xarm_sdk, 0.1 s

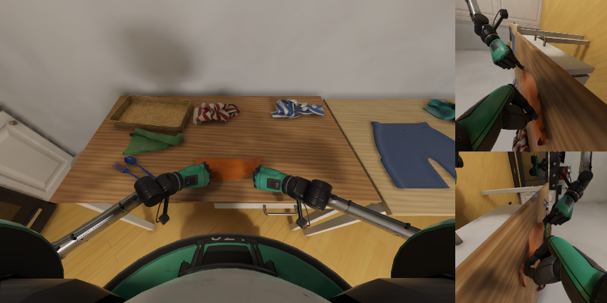R 360 -123 849, 73 3 -68, -2 100 2, 0, tips 16 38 125, 17 51 126, 6 45 63, -10 43 56, -22 42 51. L 369 93 854, 73 -4 -68, 3 100 -2, 0, tips 8 -49 122, 19 -41 122, 6 -44 68, -10 -41 60, -22 -40 55. Base. Head 0 52. Camera 95 0 1376, 58 0 -82, 0 -100 0
right.set_servo_cartesian([360.2, -122.8, 849.4, 178.0, 47.3, 179.9])
right.set_gripper_position(0)
right.move_thumb(16.2, 38.2, 124.7)
right.move_index(17.4, 51.3, 125.7)
right.move_middle(6.2, 44.9, 62.6)
right.move_ring(-9.8, 42.8, 55.9)
right.move_little(-21.7, 41.7, 50.7)
left.set_servo_cartesian([369.4, 92.6, 854.0, -178.0, 47.2, 179.9])
left.set_gripper_position(0)
left.move_thumb(7.7, -49.4, 121.6)
left.move_index(18.5, -40.9, 121.8)
left.move_middle(6.3, -43.8, 68.3)
left.move_ring(-9.8, -41.0, 60.3)
left.move_little(-21.6, -39.9, 55.0)
base.move(0.0, 0.0, 0.0)
head.move(-0.1, 51.9)

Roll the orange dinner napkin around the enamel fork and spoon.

right.set_servo_cartesian([356.9, -124.8, 843.8, 178.0, 45.8, 179.9])
right.move_thumb(16.4, 56.7, 117.4)
right.move_index(20.3, 30.0, 116.2)
right.move_middle(6.2, 44.2, 63.2)
right.move_ring(-10.2, 42.3, 56.0)
right.move_little(-21.4, 41.7, 50.6)
left.set_servo_cartesian([368.2, 92.8, 854.8, -178.0, 46.2, 179.9])
left.move_thumb(16.1, -60.0, 117.4)
left.move_index(19.7, -34.7, 119.2)
left.move_middle(6.3, -43.8, 65.3)
left.move_ring(-9.8, -42.0, 58.3)
left.move_little(-21.6, -40.9, 53.0)
head.move(0.0, 51.9)
